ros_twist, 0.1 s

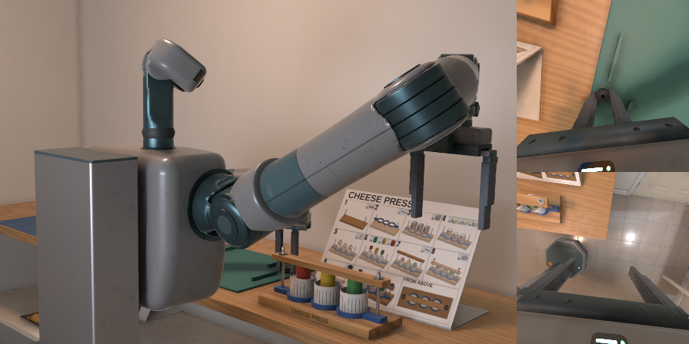R 352 -482 330, 0 0 -100, 0 -100 0, 128. L 689 245 25, 0 1 -100, -41 91 1, 30. Base. Camera -814 -1181 592, 69 71 -14, 72 -70 1

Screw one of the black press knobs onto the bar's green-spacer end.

right_twist: {linear: {x: 0.000, y: 0.000, z: 0.000}, angular: {x: 0.00, y: 0.00, z: 0.00}}
right_gripper: {position: 0.128}
left_twist: {linear: {x: 0.002, y: -0.001, z: 0.081}, angular: {x: 0.00, y: 0.00, z: 0.00}}
left_gripper: {position: 0.020}
cmd_vel: {linear: {x: 0.000, y: 0.000}, angular: {z: 0.00}}
